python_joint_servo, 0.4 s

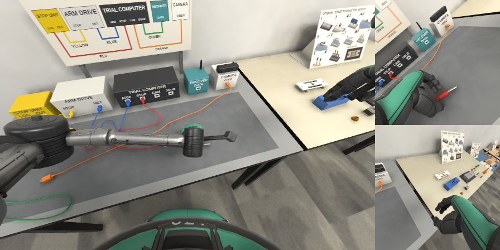R joints 58 102 -50 123 77 -69 80, 420 -407 237, 5 32 -95, 68 -70 -20, 19, tips 17 49 121, 21 82 126, 4 83 125, -10 40 66, -21 39 59. L joints 64 24 -95 112 21 -86 100, 397 -39 21, 0 -9 -100, -100 -7 1, 27, tips 15 -26 124, 24 -68 125, 6 -68 126, -10 -40 66, -22 -39 60. Torso joints 281. Base. Head 0 49. Camera 115 0 526, 59 0 -81, 0 -100 0
right.servo_j([1.017, 1.777, -0.872, 2.152, 1.345, -1.211, 1.395])
right.gripper.move(0.019)
right.move_thumb(0.017, 0.049, 0.121)
right.move_index(0.021, 0.082, 0.126)
right.move_middle(0.004, 0.083, 0.125)
right.move_ring(-0.010, 0.040, 0.066)
right.move_little(-0.021, 0.039, 0.059)
left.servo_j([1.121, 0.414, -1.653, 1.961, 0.358, -1.493, 1.743])
left.gripper.move(0.027)
left.move_thumb(0.015, -0.026, 0.124)
left.move_index(0.024, -0.068, 0.125)
left.move_middle(0.006, -0.068, 0.126)
left.move_ring(-0.010, -0.040, 0.066)
left.move_little(-0.022, -0.039, 0.060)
torso.move(0.281)
base.move(0.000, 0.000, 0.000)
head.move(-0.001, 0.849)

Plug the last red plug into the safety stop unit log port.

right.move_thumb(0.016, 0.048, 0.121)
right.move_middle(0.004, 0.083, 0.126)
right.move_ring(-0.010, 0.040, 0.065)
right.move_little(-0.022, 0.039, 0.059)
left.servo_j([1.110, 0.412, -1.660, 1.946, 0.344, -1.479, 1.744])
left.gripper.move(0.025)
left.move_thumb(0.015, -0.029, 0.124)
left.move_index(0.024, -0.066, 0.125)
left.move_middle(0.006, -0.065, 0.125)
left.move_ring(-0.010, -0.041, 0.065)
left.move_little(-0.021, -0.039, 0.059)
head.move(-0.002, 0.847)
